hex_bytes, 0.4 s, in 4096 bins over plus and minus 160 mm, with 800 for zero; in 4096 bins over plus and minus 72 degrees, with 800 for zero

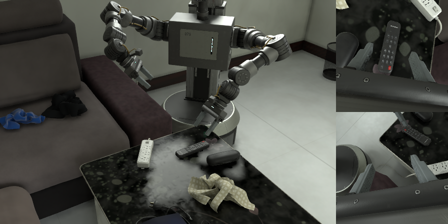R -87 744 1446, 70 71 -7, -12 3 -99, 74. L 156 916 1317, -56 75 -35, -54 -2 84, 74. Camera 1026, 0 53 85, 100 0 0

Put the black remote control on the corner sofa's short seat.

8037FF7FD80C80E7DA53B8058078067F580382453B
